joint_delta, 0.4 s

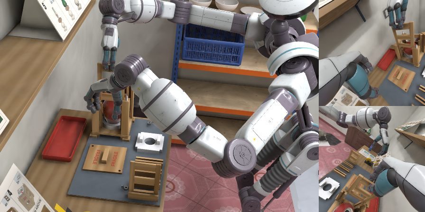R joints 112 21 -72 73 108 -74 -37, 802 82 394, 1 5 -100, 4 100 5, 3, tips 22 46 153, 30 69 155, 6 69 155. L joints 83 54 -31 92 74 -87 -5, 780 394 378, 0 1 -100, -87 50 0, 63, tips 22 -16 153, 30 -99 154, 6 -100 155. Torso joints 480. Base. Camera 603 1638 1259, -1 -83 -56, -100 -4 7

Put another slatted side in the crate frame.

R489504496505496509496497t502514495i500492497m500495498 L500499500499500500500499i500500500m500500500 B500500500
